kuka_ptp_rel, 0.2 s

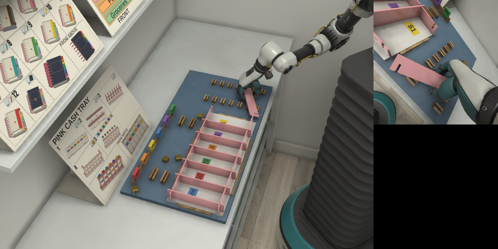R joints -16 30 116 11 -79 45, 328 -374 38, -18 11 -98, 83 -51 -21, 22, tips 15 30 124, 24 67 125, 6 67 125, -10 42 58, -22 41 52. Torso joints 457. Base. Camera 1199 756 1261, -32 -64 -70, -88 47 -2

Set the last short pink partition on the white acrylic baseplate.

PTP_REL {A1 0.88, A2 0.38, A3 -0.27, A4 1.56, A5 -1.57, A6 -0.33}
GRIP(16.2)
SET_thumb({thumb_x 0.1, thumb_y 1.1, thumb_z 0.2})
SET_index({index_x 0.1, index_y -1.4, index_z -0.8})
SET_middle({middle_x 0.0, middle_y -1.7, middle_z -1.0})
